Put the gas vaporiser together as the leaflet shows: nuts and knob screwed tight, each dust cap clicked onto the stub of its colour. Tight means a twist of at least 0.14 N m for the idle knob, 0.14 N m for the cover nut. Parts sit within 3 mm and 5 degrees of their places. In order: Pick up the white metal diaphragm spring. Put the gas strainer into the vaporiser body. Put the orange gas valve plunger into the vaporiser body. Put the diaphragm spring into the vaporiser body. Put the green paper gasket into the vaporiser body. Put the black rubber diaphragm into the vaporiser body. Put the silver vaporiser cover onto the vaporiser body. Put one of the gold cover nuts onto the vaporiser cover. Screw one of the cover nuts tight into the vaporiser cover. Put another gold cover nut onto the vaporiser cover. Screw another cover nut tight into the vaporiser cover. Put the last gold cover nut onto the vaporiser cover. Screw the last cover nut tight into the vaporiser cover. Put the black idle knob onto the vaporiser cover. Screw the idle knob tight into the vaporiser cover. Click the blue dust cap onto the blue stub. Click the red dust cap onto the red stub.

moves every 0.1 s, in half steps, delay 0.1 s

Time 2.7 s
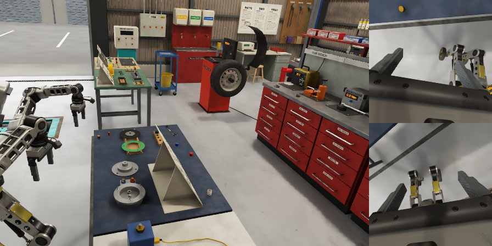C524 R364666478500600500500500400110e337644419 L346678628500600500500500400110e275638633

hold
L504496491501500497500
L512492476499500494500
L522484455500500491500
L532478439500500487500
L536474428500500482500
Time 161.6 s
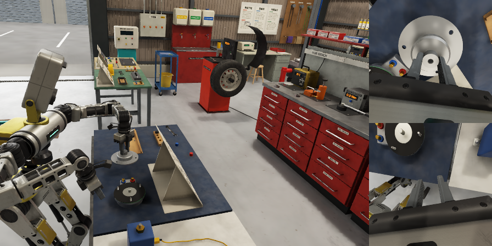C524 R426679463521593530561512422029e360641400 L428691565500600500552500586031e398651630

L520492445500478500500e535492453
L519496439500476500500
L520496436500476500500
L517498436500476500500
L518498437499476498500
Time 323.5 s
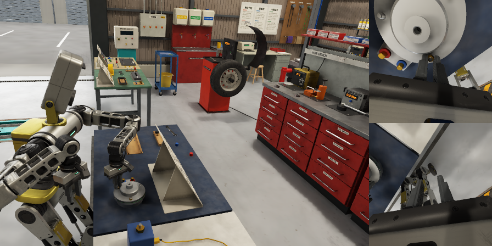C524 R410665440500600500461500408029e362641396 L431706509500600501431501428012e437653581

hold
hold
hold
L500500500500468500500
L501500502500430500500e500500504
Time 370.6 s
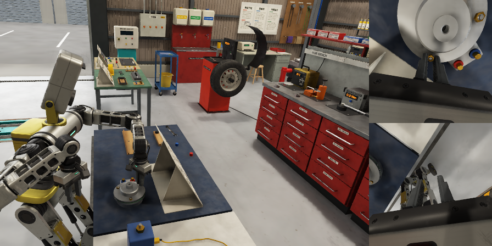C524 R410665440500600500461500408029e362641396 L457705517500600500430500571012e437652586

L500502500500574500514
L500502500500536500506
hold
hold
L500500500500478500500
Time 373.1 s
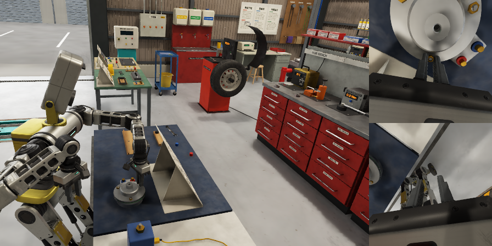C524 R410665440500600500461500408029e362641396 L457705517500600500443500582012e437652586

L501500502500536500500
hold
hold
L500500500500500500506
hold
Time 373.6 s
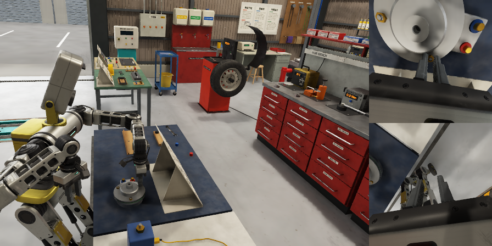C524 R410665440500600500461500408029e362641396 L457705517500600500474500596012e437652586

L500500500500494500500
L500498500500460500500
L502498499500426500500e500496500
L502500499500410500500
L499500498500406500500
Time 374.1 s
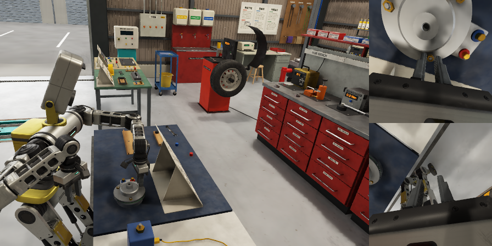C524 R410665440500600500461500408029e362641396 L457705517500600500448500585018e437652586

L499502498500406500500
L500500500500412500500
L500500500500444500500
hold
hold
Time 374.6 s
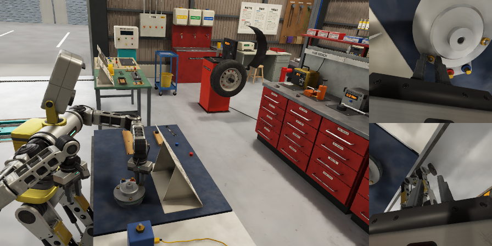C524 R410665440500600500461500408029e362641396 L457705516500600500403500526018e437654586

L500500500500500500491
hold
hold
hold
L502500499500508500500
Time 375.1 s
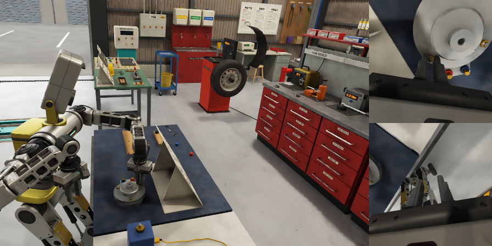C524 R409665440500600500461500408029e362641396 L457705516500600500403500525012e437654586

L502500499500540500500
L500502500500574500500e502490499
L500502500500590500500
L500502500500594500500
L501502502500594500500
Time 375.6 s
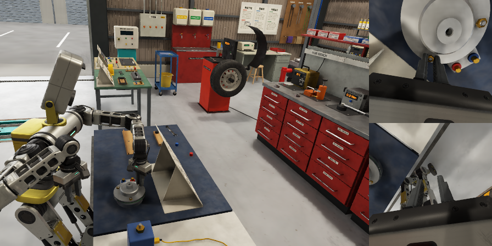C524 R409665440500600500461500408029e362641396 L457705516500600500424500565012e437653586

L501502502500588500514
L501502502500556500506
hold
hold
hold
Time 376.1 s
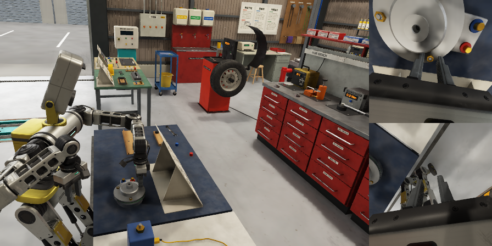C524 R410665440500600500461500408029e362641396 L457706517500600500474500596026e437652586

hold
L500498500500494500500
L500498500500462500500e500496500
L500498500500426500500
L500500500500410500500
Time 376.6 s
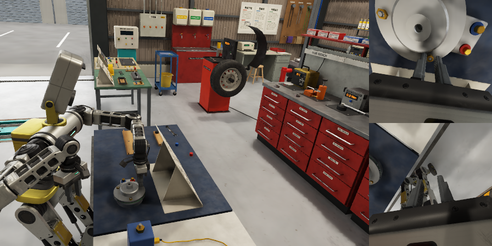C524 R410665440500600500461500408029e362641396 L457705517500600500463500593018e437652586

L500500500500406500500
L499500498500406500500e500502500
L499500498500412500500
L500500500502446499500
L500500500500480500500
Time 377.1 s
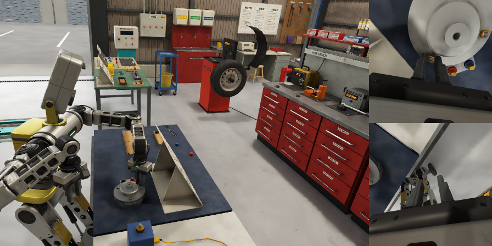C524 R409665440500600500461500408029e362641396 L457705517500600500406500534018e437653586

hold
L500500500500500500491
hold
hold
hold
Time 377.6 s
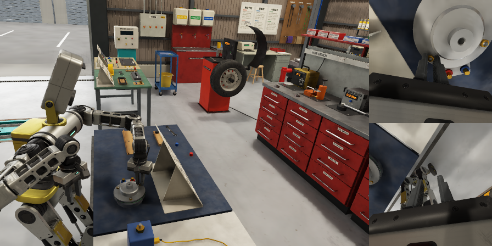C524 R410665440500600500461500408029e362641396 L457705517500600500403500525012e437653586

L500500500500508500500
L500500500500540500500
L500500500500574500500
L500500500500590500500
L500502500500592500500e501490502
